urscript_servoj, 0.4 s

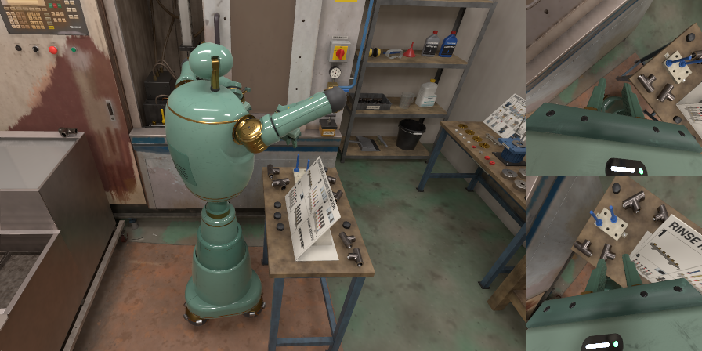R joints 124 32 -129 140 -134 69 -96, 359 -130 1174, 41 7 -91, 17 -99 0, 30. L joints 101 63 -110 141 -148 89 -123, 373 237 1157, 42 0 -91, 1 -100 0, 30. Torso joints 502. Base. Camera -630 -1039 1991, 53 59 -61, 76 -65 3
servoj([2.1679, 0.5552, -2.2509, 2.4381, -2.3417, 1.2104, -1.6745]) # right
rq_move(186) # right
servoj([1.7585, 1.1034, -1.9229, 2.4561, -2.5899, 1.5569, -2.1421]) # left
rq_move(186) # left
set_torso([0.502])
set_base([0.000, 0.000, 0.0000])

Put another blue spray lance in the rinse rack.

servoj([2.1666, 0.5486, -2.2480, 2.4341, -2.3386, 1.2123, -1.6736]) # right
servoj([1.7574, 1.1096, -1.9234, 2.4551, -2.5891, 1.5512, -2.1456]) # left
set_base([-0.007, -0.045, -0.1112])
